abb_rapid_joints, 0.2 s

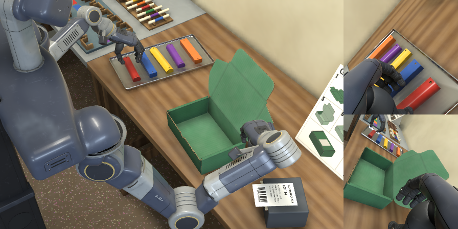R joints 29 42 -1 86 62 -116 -62, 492 -247 184, 10 24 -97, 36 90 26, 39, tips 15 20 124, 21 74 125, 4 74 126, -13 75 122, -27 77 110. L joints 81 43 -62 86 61 -74 -35, 482 415 61, 2 -1 -100, -94 35 -3, 39, tips 15 -20 124, 21 -73 125, 4 -74 125, -13 -74 122, -27 -76 110. Torso joints 595. Base. Camera -173 -942 1259, 37 61 -70, 84 -54 -3
T_ROB_R: MoveAbsJ [29.2,41.7,-1.5,85.6,61.6,-115.6,-61.9], vmax, fine, tool0;
T_ROB_R: g_MoveTo 39.5;
T_ROB_R: Set_thumb [14.9,19.6,123.9];
T_ROB_R: Set_index [21.4,73.9,125.1];
T_ROB_R: Set_middle [3.6,74.4,125.6];
T_ROB_R: Set_ring [-12.8,74.8,121.5];
T_ROB_R: Set_little [-27.3,76.8,109.5];
T_ROB_L: MoveAbsJ [80.5,43.2,-61.5,85.6,60.8,-73.8,-35.4], vmax, fine, tool0;
T_ROB_L: g_MoveTo 38.6;
T_ROB_L: Set_thumb [14.7,-19.9,124.3];
T_ROB_L: Set_index [21.1,-73.4,125.3];
T_ROB_L: Set_middle [4.2,-73.7,125.4];
T_ROB_L: Set_ring [-13.0,-74.4,121.7];
T_ROB_L: Set_little [-27.4,-75.8,109.6];
Set_torso [594.9];
Set_base [0.0,0.0,0.0];

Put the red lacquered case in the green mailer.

T_ROB_R: g_MoveTo 39.4;
T_ROB_R: Set_thumb [15.0,19.4,124.0];
T_ROB_R: Set_index [21.4,73.5,125.5];
T_ROB_R: Set_middle [3.6,74.5,125.6];
T_ROB_L: MoveAbsJ [81.3,41.2,-62.0,88.4,55.4,-72.5,-28.8], vmax, fine, tool0;
T_ROB_L: g_MoveTo 38.7;
T_ROB_L: Set_thumb [14.8,-19.9,124.3];
T_ROB_L: Set_index [21.1,-73.5,125.3];
T_ROB_L: Set_middle [4.2,-73.5,125.4];
T_ROB_L: Set_ring [-13.0,-74.5,121.7];
T_ROB_L: Set_little [-27.5,-76.0,109.6];
Set_base [0.2,0.0,0.0];
